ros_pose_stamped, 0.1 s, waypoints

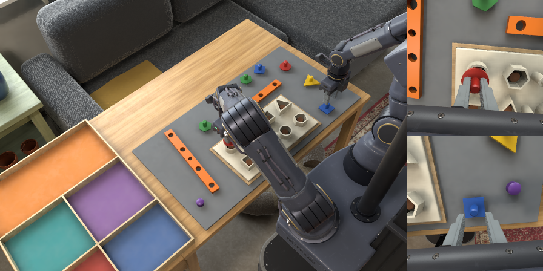R 329 -271 76, 0 0 -100, 0 -100 0, 34. L 448 132 91, 0 0 -100, 0 -100 0, 15. Base. Camera -159 672 1233, 48 -34 -81, -65 -75 -7
right_pose: {position: {x: 0.3294, y: -0.2710, z: 0.0763}, orientation: {x: -1.000, y: 0.001, z: -0.002, w: 0.002}}
right_gripper: {position: 0.0342}
left_pose: {position: {x: 0.4480, y: 0.1322, z: 0.0911}, orientation: {x: -1.000, y: 0.000, z: -0.001, w: 0.002}}
left_gripper: {position: 0.0149}
base: {forward: 0.0000, left: 0.0000, turn_left: 0.000}

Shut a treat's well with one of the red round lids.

right_pose: {position: {x: 0.3294, y: -0.2704, z: 0.0765}, orientation: {x: -1.000, y: 0.001, z: -0.002, w: 0.001}}
left_pose: {position: {x: 0.4470, y: 0.1285, z: 0.0814}, orientation: {x: -1.000, y: 0.000, z: -0.002, w: 0.001}}
left_gripper: {position: 0.0101}
base: {forward: 0.0003, left: -0.0005, turn_left: 0.000}
